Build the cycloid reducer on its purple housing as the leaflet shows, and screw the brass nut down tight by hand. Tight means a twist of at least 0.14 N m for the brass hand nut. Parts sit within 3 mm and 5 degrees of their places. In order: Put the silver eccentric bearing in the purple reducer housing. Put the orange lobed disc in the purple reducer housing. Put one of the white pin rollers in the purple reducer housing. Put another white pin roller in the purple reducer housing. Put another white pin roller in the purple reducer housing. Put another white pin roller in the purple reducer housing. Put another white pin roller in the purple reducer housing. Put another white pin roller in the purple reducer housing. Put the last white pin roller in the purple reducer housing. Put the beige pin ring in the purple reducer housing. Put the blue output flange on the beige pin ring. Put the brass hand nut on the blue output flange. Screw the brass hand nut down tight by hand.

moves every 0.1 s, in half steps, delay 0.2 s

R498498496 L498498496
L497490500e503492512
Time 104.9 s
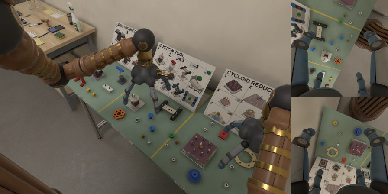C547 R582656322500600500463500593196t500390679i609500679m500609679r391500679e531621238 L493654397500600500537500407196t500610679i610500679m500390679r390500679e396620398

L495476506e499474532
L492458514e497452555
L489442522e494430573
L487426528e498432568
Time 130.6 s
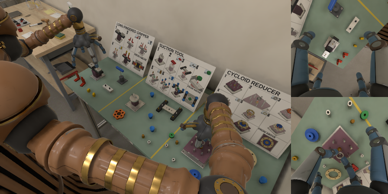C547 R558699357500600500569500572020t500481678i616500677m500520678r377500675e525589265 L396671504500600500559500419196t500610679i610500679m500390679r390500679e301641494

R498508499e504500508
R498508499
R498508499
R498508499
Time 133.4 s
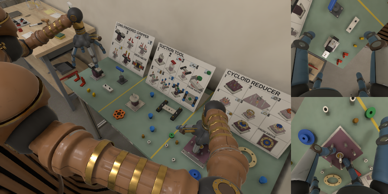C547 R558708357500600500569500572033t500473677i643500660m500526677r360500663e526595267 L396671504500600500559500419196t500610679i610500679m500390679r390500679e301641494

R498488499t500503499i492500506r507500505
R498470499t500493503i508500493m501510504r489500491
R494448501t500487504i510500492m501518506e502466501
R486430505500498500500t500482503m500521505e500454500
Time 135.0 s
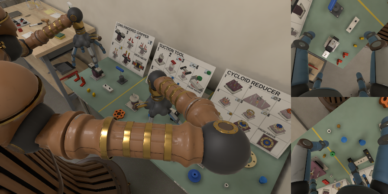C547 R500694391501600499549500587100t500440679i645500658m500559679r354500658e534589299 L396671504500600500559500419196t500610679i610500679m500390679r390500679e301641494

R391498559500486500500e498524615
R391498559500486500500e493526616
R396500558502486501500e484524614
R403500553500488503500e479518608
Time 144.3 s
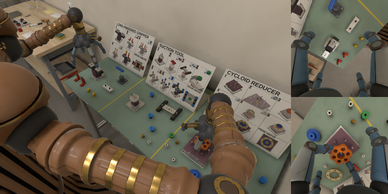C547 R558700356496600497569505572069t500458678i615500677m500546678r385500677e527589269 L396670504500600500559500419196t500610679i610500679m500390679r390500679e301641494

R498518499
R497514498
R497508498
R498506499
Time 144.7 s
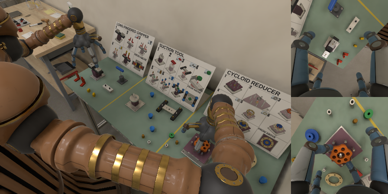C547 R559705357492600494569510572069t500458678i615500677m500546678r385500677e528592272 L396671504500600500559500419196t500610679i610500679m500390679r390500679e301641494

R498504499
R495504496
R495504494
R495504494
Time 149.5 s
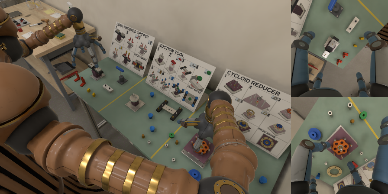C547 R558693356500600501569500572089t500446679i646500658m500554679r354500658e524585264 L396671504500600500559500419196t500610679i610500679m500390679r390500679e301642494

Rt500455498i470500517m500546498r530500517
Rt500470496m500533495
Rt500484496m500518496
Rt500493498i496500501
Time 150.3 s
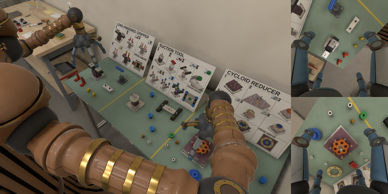C547 R558693356500600501569500572196t500389679i610500679m500610679r389500679e524585264 L396671504500600500559500419196t500610679i610500679m500390679r390500679e301642494

R512486518498510499500t500511500i488500500m500488500r512500500e511492525
R520488534498518499500t500509500i489500500m500489500r511500500e518496543
R528492547500524500500t500506500i489500500m500489500r511500500e521504552
R531496552500528500500t500505500i489500500m500489500r511500500
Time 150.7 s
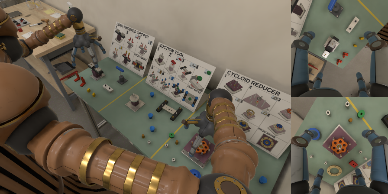C547 R560692359500600500573500568179t500401679i599500679m500599679r401500679e526584268 L396670504500600500559500419196t500610679i610500679m500390679r390500679e301641494

R532496555500530500500t500505500i489500500m500489500r511500500
R533498556500530500500t500506500i489500500m500489500r511500500
R532500555500530500500t500507500i489500500m500489500r511500500e518508567
R530500554500530497500t500508500i489500500m500489500r511500500e517508569
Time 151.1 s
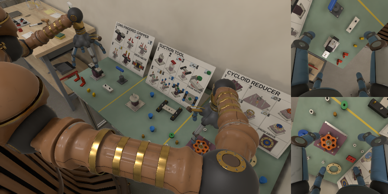C547 R567691371499600500587501550158t500409679i586500679m500586679r414500679e531587281 L396671504500600500559500419196t500610679i610500679m500390679r390500679e301641494

R533498553500530497500t500509500i488500500m500489500r511500500e513514564
R533502553501530498500t500509500i488500500m500489500r511500500e511516567
R532506555501530498500t500509500i488500500m500488500r512500500
R530510554500530497500t500509500i488500500m500488500r512500500
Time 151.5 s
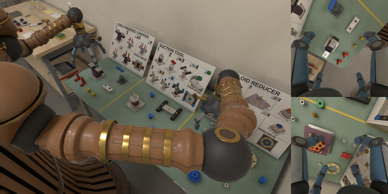C547 R575691384499600499596501528134t500419679i572500679m500573679r427500679e534589295 L396671504500600500559500419196t500610679i610500679m500390679r390500679e301641494

R530516551500528497500t500509500i488500500m500488500r512500500
R525524540501522498500t500511500i488500500m500488500r513500500
R517532527501514498500t500512500i487500500m500487500r513500500
R509528511t500512500i487500500m500487500r513500500e499516532
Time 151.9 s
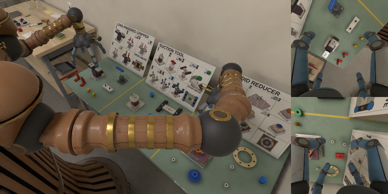C547 R582695396499600499600501506108t500431679i558500679m500558679r442500679e535595309 L396671504500600500559500419196t500610679i610500679m500390679r390500679e301641494

R500520503t500513500i487500500m500487500r513500500e500510520
R500508497t500513500i487500500m500487500r513500500
R497504498501500498500t500513499i489500499m500488499r512500499 L500498497
Rt500513499i494500499m500494499r507500499
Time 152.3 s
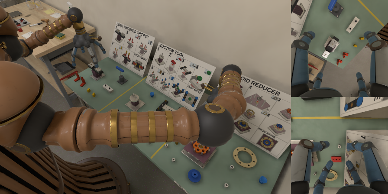C547 R584700399499600499600501502076t500447679i542500679m500543679r457500680e534597313 L396671504500600500559500419196t500610679i610500679m500390679r390500679e300642494

R500498497t500513500i496500500m500496500r504500500
Rt500502500i496500499m500496499r504500499
Rt500507497i484500494m500483494r516500494
Rt500504500i499500500m500499500r501500500
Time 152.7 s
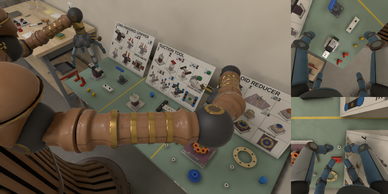C547 R584701399500600499600500501051t500463679i534500679m500534679r466500679e534597312 L396671504500600500559500419196t500610679i610500679m500390679r390500679e301641494

Rt500508498i493500497m500493497r507500497
R500498497t500498502i508500503m500508503r492500503
Rt500499501
hold
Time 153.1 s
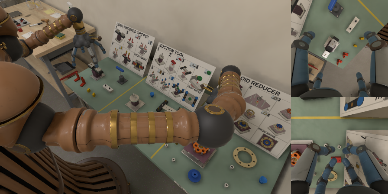C547 R584701399500600499600500501038t500469677i526500676m500526676r474500676e534597312 L396671504500600500559500419196t500610679i610500679m500390679r390500679e301641494

R498498496
R498508496t500505500i496500500m500496500r504500500
R498524496i496500500
R498542496t500505500i495500500m500495500r505500500
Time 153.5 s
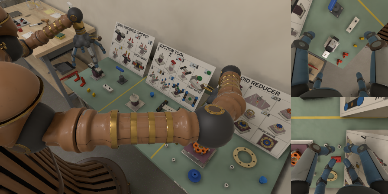C547 R584701398500600499600500502046t500467679i533500679m500532679r468500679e534598312 L396671504500600500559500419196t500610679i610500679m500390679r390500679e301641494

R501554496t500505500i496500500m500495500r505500500
R500556497t500505500i496500500m500495500r505500500e494536518
R500548497501500498500t500502499i497500499m500497499r503500499e496528519
R498536496t500505498i492500497m500492497r508500497
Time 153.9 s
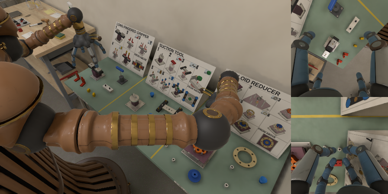C547 R584711398499600499600501501033t500474679i527500679m500526679r474500679e534605314 L396671504500600500559500419196t500610679i610500679m500390679r390500679e301641494

R498524496t500501500i499500500m500499500r501500500
R498514496t500504499i495500498m500495498r505500498
Rt500506497i492500496m500491496r509500496
Rt500498501i502500501m500502501r497500501
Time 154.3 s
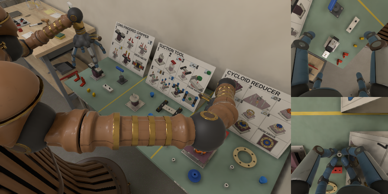C547 R584719398500600500600500501024t500478678i522500677m500521678r479500678e533608315 L396671504500600500559500419196t500610679i610500679m500390679r390500679e301641494

Rt500499502i503500503m500503503r497500503
Rt500500502i502500503m500502503r498500503
Rt500504500i498500501m500498501r502500501
Rt500505500i496500500m500495500r505500500
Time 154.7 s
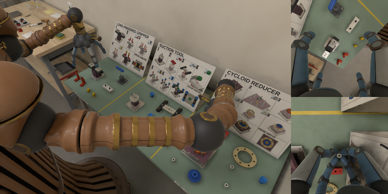C547 R584719398500600500600500501023t500479679i522500678m500521678r479500678e533608315 L396671504500600500559500419196t500610679i610500679m500390679r390500679e301641494

Rt500504500i496500500m500495500r505500500
Rt500504500i496500500m500495500r505500500
Rt500500501i495500500m500499500r505500500
Rt500499500i495500500r501500500
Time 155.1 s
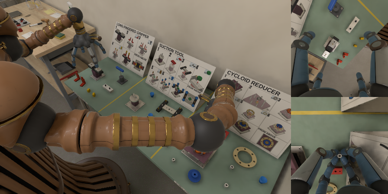C547 R584719398500600500600500501014t500484679i518500679m500517679r484500679e533608315 L396671504500600500559500419196t500610679i610500679m500390679r390500679e301641494

Rt500504498i495500498m500493497r505500497
Rt500508495i491500493m500488493r511500493
Rt500511494i486500490m500484491r516500490
Rr515500491
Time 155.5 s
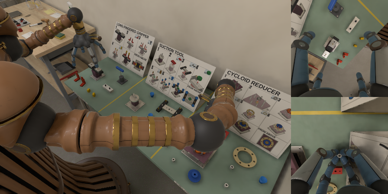C547 R584719398500600500600500501012t500484679i516500680m500516679r485500679e533608315 L396671504500600500559500419196t500610679i610500679m500390679r390500679e301641494

Ri487500493r514500492
hold
hold
R498488499
R498476499
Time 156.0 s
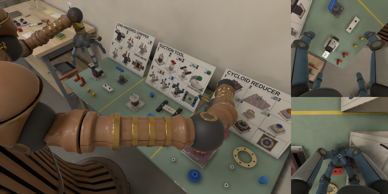C547 R584719398500600500600500501010t500485678i516500678m500515678r486500678e533608315 L396671504500600500559500419196t500610679i610500679m500390679r390500679e301641494

R500458497
R495442494e504468488
R489428485500502500500e505452476
R477420474502504501500e505448462
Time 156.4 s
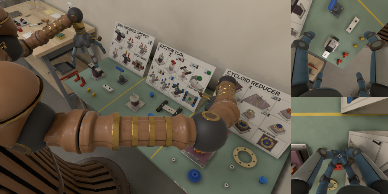C547 R584710397500600500600500501010t500485678i516500678m500515678r486500678e534603312 L396671504500600500559500419196t500610679i610500679m500390679r390500679e301641494

R462426450502506501500e501450434
R449440431499510502500e496456420
R440460419499512502500e490466411
R433478415500512503500e484470412
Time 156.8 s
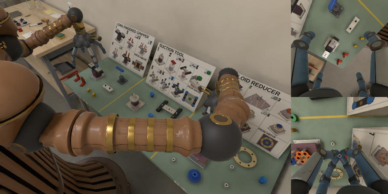C547 R576695388501600500600499496010t500485678i516500678m500515678r486500678e534590297 L396671504500600500559500419196t500610679i610500679m500390679r390500679e301641494

R432490414500512503500e480478414
R433498415500510503500e477488416
R437502420500510503500e475488425
R444506427500510503500e475490435
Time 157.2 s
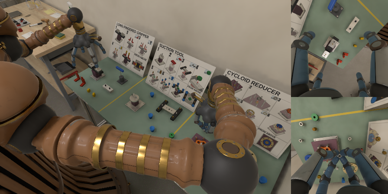C547 R561692369501600501599499488010t500485678i516500678m500515678r486500678e529584276 L396671504500600500559500419196t500610679i610500679m500390679r390500679e301641494

R451508438499508502500i488500493m501485491r514501492
R459510448499506502500
R468514459499504502500
R477520471500504503500
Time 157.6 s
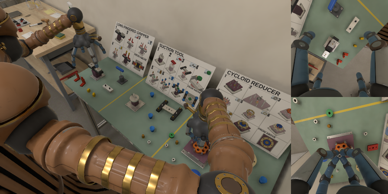C547 R551693355501600501598499482010t500485678i516500678m500515678r486500678e523582262 L396671504500600500559500419196t500610679i610500679m500390679r390500679e301641494

R488518486
R495514494
R498508499e504500508
hold
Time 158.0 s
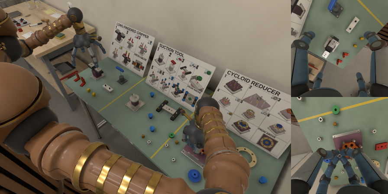C547 R548697351500600501598500480010t500485678i516500678m500515678r486500678e522585259 L396671504500600500559500419196t500610679i610500679m500390679r390500679e301641494

hold
hold
hold
hold
Ri489500494
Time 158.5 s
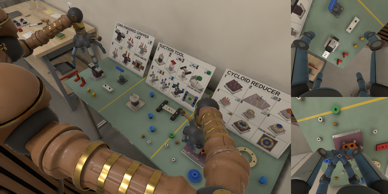C547 R548698351500600501598500480010t500485678i516500678m500515678r486500678e522584259 L396671504500600500559500419196t500610679i610500679m500390679r390500679e301642494

hold
R497500500
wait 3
R497500498
R498504496498500499500
R498506496
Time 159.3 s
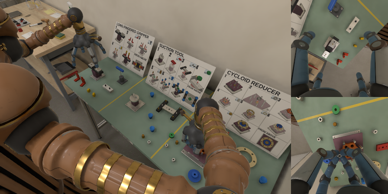C547 R548698352500600501598500480010t500485678i516500678m501515678r486500678e522584260 L396671504500600500559500419196t500610679i610500679m500390679r390500679e301642494

R498508499
R498510499t501510494m500484491r513500493
R498508499
R498508499
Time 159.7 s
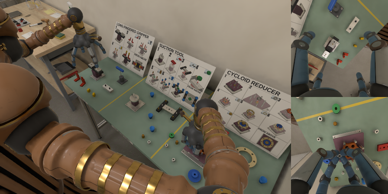C547 R547700351500600500598500480010t500485678i516500678m501515678r486500678e522586260 L396671504500600500559500419196t500610679i610500679m500390679r390500679e301642494

R498510499
R497512500
R497510500
R497508500
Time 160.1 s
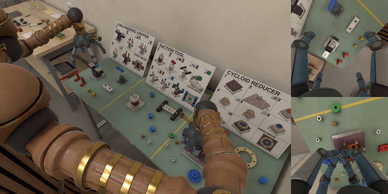C547 R548702351500600500598500480010t500485678i516500678m500515678r486500678e523587260 L396671504500600500559500419196t500610679i610500679m500390679r390500679e301642494

R496508499
R496510499
R498510499t501510495i490501495
R498508499
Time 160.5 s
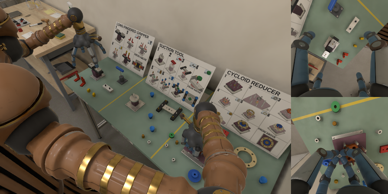C547 R548704351500600500598500480010t500486678i516500678m500515679r486500678e523589261 L396671504500600500559500419196t500610679i610500679m500390679r390500679e301642494

R496504499
Rt500505497i495500498m500492496r507500497
Rt500500499i500499500m500499500r501500500
Rt500499500i501500500m500501500r499500500
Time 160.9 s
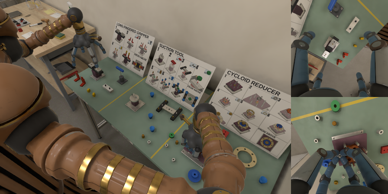C547 R548705351501600500598499480010t500486678i516500678m500515678r486500678e523589261 L396671504500600500559500419196t500610679i610500679m500390679r390500679e301642494

Rt500498500i502500500m500502500r499500499
Rt500498500i503500500m500502500r498500499
R498502499t500497499i504500500m500503500r497500499
Rt500495500i507500501m500507501r493500500
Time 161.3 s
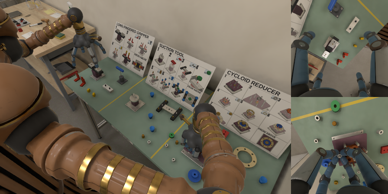C547 R548705351501600500598499480014t500483678i517500678m500516678r484500678e523589261 L396671504500600500559500419196t500610679i610500679m500390679r390500679e301642494

Ri508500501m500508501
Rt500497501m500508502r496500501
Ri507499502m500507502
R498500499m500506502
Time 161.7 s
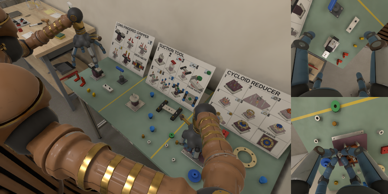C547 R547706351500600500598500480023t500478678i522501677m500521677r478500678e523590261 L396671504500600500559500419196t500610679i610500679m500390679r390500679e301642494

R498498499i505498502m500506502
R498496499i505498503m500505503
hold
Ri503497502
Rm499502501
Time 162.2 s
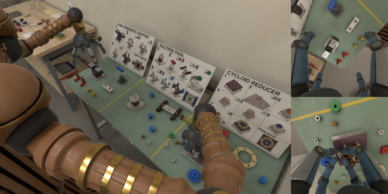C547 R547705351500600500598500480028t500478679i526501679m501525679r477500679e523589260 L396671504500600500559500419196t500610679i610500679m500390679r390500679e301642494

Ri501497501m499501501
R498492499
R498476499i501496501m499500501e503482507
R504458508500498500500t500494500i507497500m499505499r494500500e505472511
R512444524500492500500t500490500i509499499m500507499r490500500e509470521
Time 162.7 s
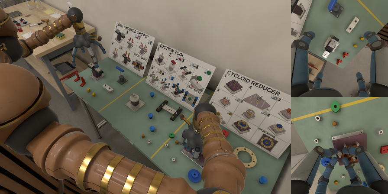C547 R547704351500600500598500480029t500477679i526500680m500526680r477500679e523587260 L396671504500600500559500419196t500610679i610500679m500390679r390500679e301642494

R527450544499486502500i506502499e520480544
R544468569499478502500i502502499m500504499e530496568
R553486583500476500500e533512583
R554496586500476500500e532522589
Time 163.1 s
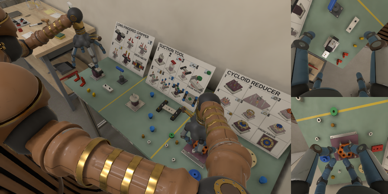C547 R552693359500600500599500488045t500468679i534499679m500532679r469500679e526583269 L396670504500600500559500419196t500610679i610500679m500390679r390500679e301641494

R555498584501474498500e527520589
R553502580501474498500e523524591
R545512567501478498500e519528583
R533526551501484498500
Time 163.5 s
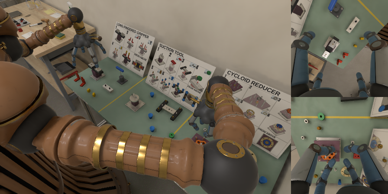C547 R565693378499600500600501508046t500468679i533500679m500533678r467500679e532587288 L396671504500600500559500419196t500610679i610500679m500390679r390500679e301641494

R521532530500490497500
R509530511
R503520500
R498510496
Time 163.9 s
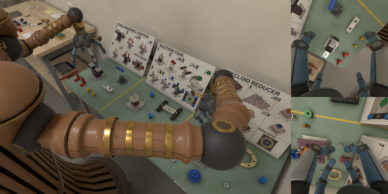C547 R572699389499600499598501519046t500468679i533500679m500533678r467500679e534593298 L396671504500600500559500419196t500610679i610500679m500390679r390500679e301641494

hold
hold
hold
R500514497503500500500t500505500i495500500m500495500r505500500
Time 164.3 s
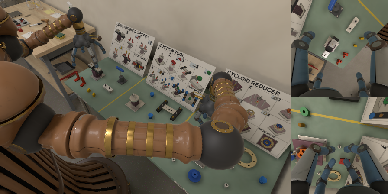C547 R572701388500600499598501518046t500468679i533500679m500533678r467500679e534594298 L396671504500600500559500419196t500610679i610500679m500390679r390500679e301641494

R500534497m500491500
R498550496t500505500i495500500m500496500r505500500e499530512
R495556496t500505500i495500500m500495500r506500500e500532517
R497552498t500501500i499500500m500499500r501500500e498532513
